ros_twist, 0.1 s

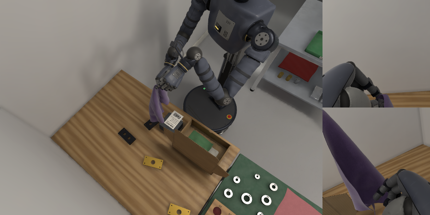R 530 55 329, 22 82 -53, 97 -26 0, 18, tips 15 23 124, 15 70 126, 7 44 74, -10 40 66, -22 39 60. L 601 105 502, 57 -29 -77, -75 -56 -34, 0, tips 15 -40 125, 17 -53 126, 7 -45 63, -10 -43 56, -22 -42 51. Base. Camera 854 600 1386, -20 -40 -89, -84 54 -5

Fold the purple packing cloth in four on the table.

right_twist: {linear: {x: 0.010, y: 0.031, z: -0.006}, angular: {x: 0.00, y: 0.00, z: 0.00}}
right_gripper: {position: 0.018}
right_thumb: {thumb_x: 0.000, thumb_y: 0.000, thumb_z: 0.000}
right_index: {index_x: 0.000, index_y: 0.000, index_z: 0.000}
right_middle: {middle_x: 0.000, middle_y: 0.000, middle_z: 0.000}
right_ring: {ring_x: 0.000, ring_y: 0.000, ring_z: 0.000}
right_little: {little_x: 0.000, little_y: 0.000, little_z: 0.000}
left_twist: {linear: {x: 0.000, y: 0.000, z: 0.000}, angular: {x: 0.00, y: 0.00, z: 0.00}}
left_gripper: {position: 0.001}
left_thumb: {thumb_x: 0.000, thumb_y: 0.000, thumb_z: 0.000}
left_index: {index_x: 0.000, index_y: 0.000, index_z: 0.000}
left_middle: {middle_x: 0.000, middle_y: 0.000, middle_z: 0.000}
left_ring: {ring_x: 0.000, ring_y: 0.000, ring_z: 0.000}
left_little: {little_x: 0.000, little_y: 0.000, little_z: 0.000}
cmd_vel: {linear: {x: 0.000, y: 0.000}, angular: {z: 0.00}}
